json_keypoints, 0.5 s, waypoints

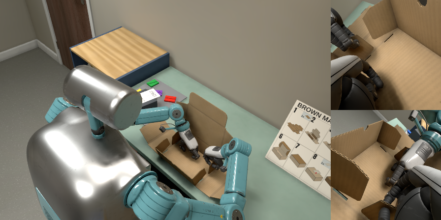R 487 -108 46, 1 0 -100, 3 100 0, 0, tips 17 37 106, 20 51 108, 6 45 62. L 489 29 -2, 0 2 -100, -2 100 2, 26, tips 15 -18 106, 16 -76 106, 6 -43 74. Base. Camera -238 -596 1146, 50 54 -67, 73 -68 0
{"right": {"points": [485.1, -107.9, 166.0, 486.4, -118.0, 46.0, 486.9, -98.0, 46.0], "thumb": [16.8, 37.0, 106.1], "index": [19.6, 50.6, 107.5], "middle": [6.4, 45.4, 62.1]}, "left": {"points": [488.5, 26.6, 118.0, 488.4, 51.8, -1.5, 489.2, 5.7, -2.4], "thumb": [15.3, -18.5, 106.3], "index": [16.4, -75.7, 106.3], "middle": [6.1, -43.5, 74.1]}, "base": [0.0, 0.0, 0.000]}

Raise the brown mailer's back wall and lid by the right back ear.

{"right": {"points": [488.5, -94.7, 160.4, 485.2, -104.6, 40.5, 491.3, -85.3, 40.4], "thumb": [20.8, 54.0, 95.1], "index": [23.7, 34.6, 93.5], "middle": [6.3, 45.0, 63.1]}, "left": {"points": [488.7, 26.5, 98.7, 486.9, 61.7, -19.8, 488.3, 2.8, -22.6], "thumb": [17.2, -13.5, 106.3], "index": [12.4, -92.6, 111.4], "middle": [6.1, -43.5, 73.4]}}
